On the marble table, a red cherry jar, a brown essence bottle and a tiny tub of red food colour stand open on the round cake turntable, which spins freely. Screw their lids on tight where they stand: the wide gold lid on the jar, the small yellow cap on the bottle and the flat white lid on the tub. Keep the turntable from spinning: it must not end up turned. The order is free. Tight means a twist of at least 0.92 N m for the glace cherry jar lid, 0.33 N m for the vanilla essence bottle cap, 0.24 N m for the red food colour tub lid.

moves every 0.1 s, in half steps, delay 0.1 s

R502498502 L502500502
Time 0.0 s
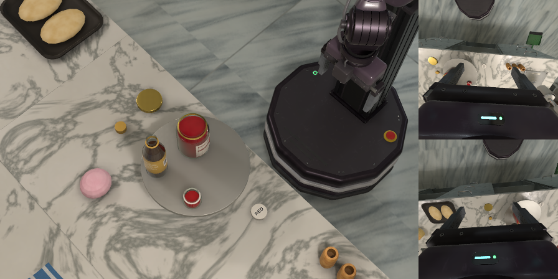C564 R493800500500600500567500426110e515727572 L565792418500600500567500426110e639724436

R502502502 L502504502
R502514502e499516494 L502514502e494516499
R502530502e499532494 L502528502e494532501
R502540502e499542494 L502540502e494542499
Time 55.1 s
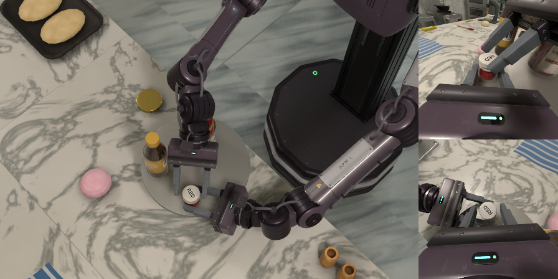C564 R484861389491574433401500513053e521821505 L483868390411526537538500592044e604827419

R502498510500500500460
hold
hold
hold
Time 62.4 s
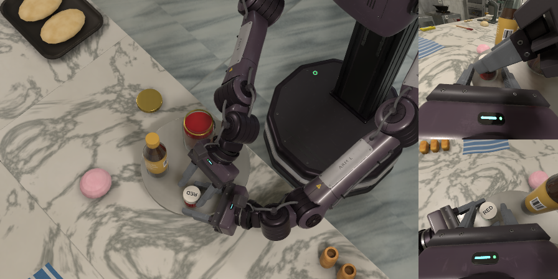C564 R484861389448574458437499578055e530827501 L483868391411526538539500592066e603827419

hold
L503496506
hold
hold
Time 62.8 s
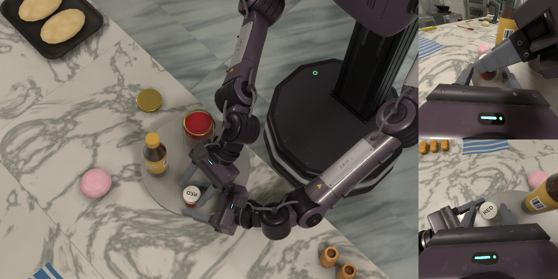C564 R484861389447574458438499578055e530826501 L483868390411526537538500592066e604827419

hold
hold
R503498507
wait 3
R501494508 L503494506
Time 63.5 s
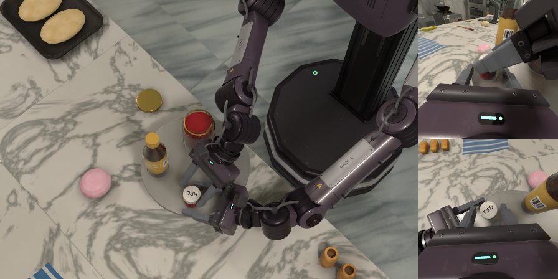C564 R484861389447574458437499578055e530827501 L483868390411526537538500592066e604827419

R501486508e504488499 L503484506e486498511
R501474506e506472497 L503470506e486484511
R503462506e505458495 L503458507e489474508
R503450507e505452495 L503450507e494468503
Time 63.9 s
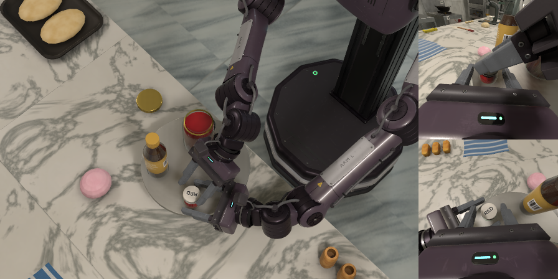C564 R484857389447574458437500578055e530825501 L483864390411526537538500592066e603824419

R501454508e503456495 L503454506e493472505
R501466506e506460497 L503464506e489478508
R501468506e506458497 L501464506e490476510
R501460506e506452497 L501458506e489472508
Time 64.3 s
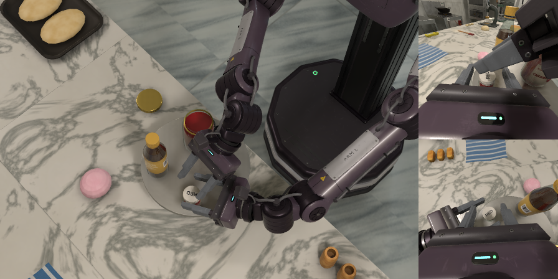C564 R484849389447574458437500578055e530817501 L483856390411526537538500592066e604815418

R501458508e503452495 L503458506e489472508
R501462508e505454495 L505460505e489474508
R501464506e505456495 L503462506e489476508
R503466506e505458495 L503464506e490478510
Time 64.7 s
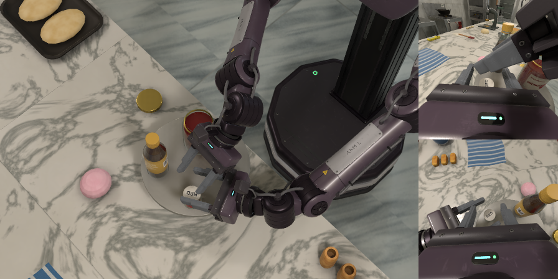C564 R484841389447574458437499578055e530808501 L483848390411526537538500592066e604807418

R503462506e506458497 L503462507e489476508
R501464508e506458497 L503462507e488476510
R501464508e506454497 L501460506e488476510
R501462508e505452495 L501460508e489474508
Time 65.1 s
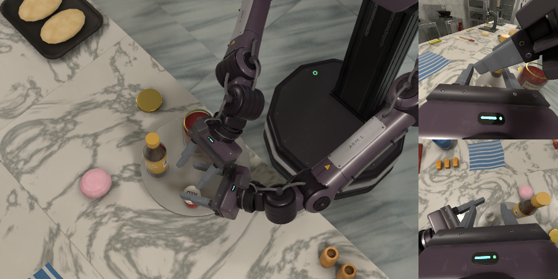C564 R484832389447574458437499578055e530801501 L483839390411526537538500592066e604799418

R501460506e505454495 L503460507e489474508
R501464506e505456495 L505464505e488476510
R501474508e506458497 L503470506e485484515
R501486508 Le485498515
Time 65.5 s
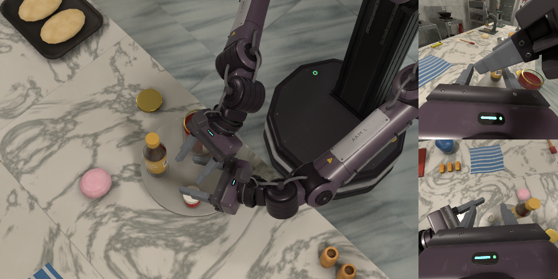C564 R484824389447574458437500578055e530793501 L483832390411526537538500592066e604791418

hold
R501498506
hold
hold
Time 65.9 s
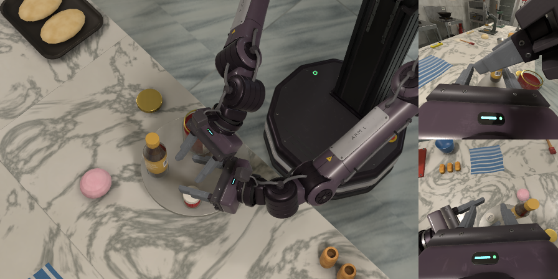C564 R484824389447574458437499578055e530790501 L483831390411526537538500592066e603790419

R501500528507494493535 L515496515500498500536
R497506551515488485500 L527500525500494500500
R494510574525482479500 L541504533500492502500
R493512591532478474500 L553510541500490502500
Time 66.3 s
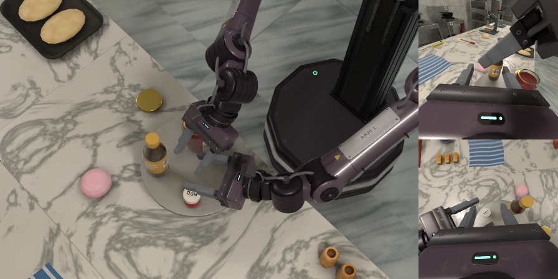C564 R484825394453579460434499575055e527792503 L486832392410526535536500593066e609786415

R490516608537476471500 L559514544500488502500
R487520616541474468500e486478503 L558514546500486502500e572492482
R479524616537476471500e483476505 L552516549500488502500
R470530610530480476500e472478513 L542518551500490502500e548512495
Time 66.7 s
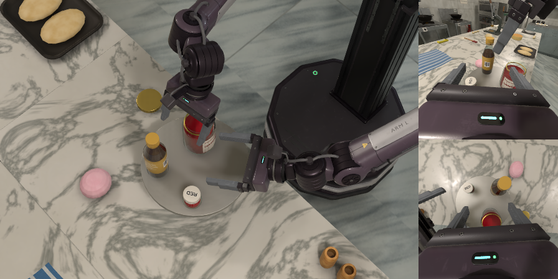C564 R480829418480596480420496560090e523792506 L499835402406524525526500597102e626779409

R455534604521486482500 L528524554500490502500e534524498
R446538602516490487500 L517528558500490502500e518526501
R442540601512492490500 L506530562500490502500e498524502
R443542598511492492500 L498532564500490502500e480522504
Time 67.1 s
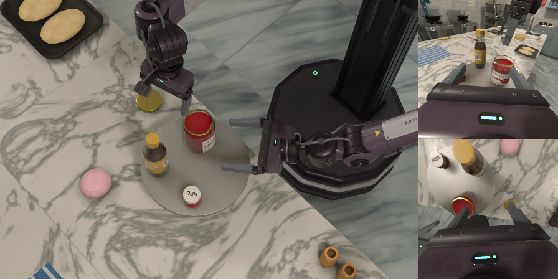C564 R469837439494600493414498551090e517791510 L505841413404522517518500598102e635782408

R448546591511494492500 L495534562500492502500e474524505
R457552583509496494500 L496528556500492502500e477528506
R471568571506496497500 L498522543500494502500
R485584560504498497500 L499512529500496502500
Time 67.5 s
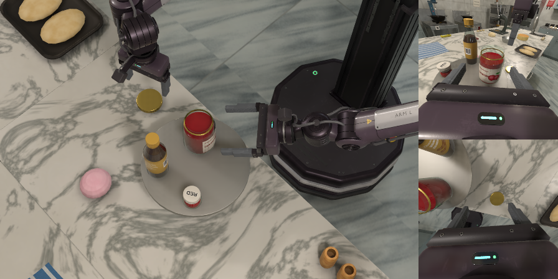C564 R458849458499600499412500547090e510794518 L504848426403521511511500599102e632787409

R495596550 L501506516500498500500
R500596541
R500582535
R499564529
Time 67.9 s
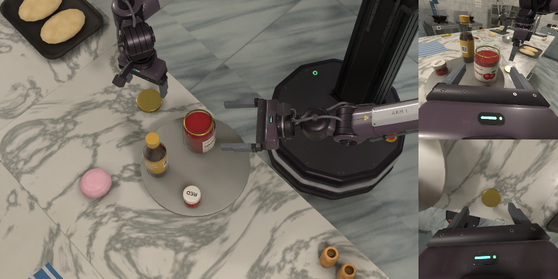C564 R456870468500600501411500547090e509806526 L504850429403521510510500600102e631789409

R502544520
R503528516
R503512507
hold
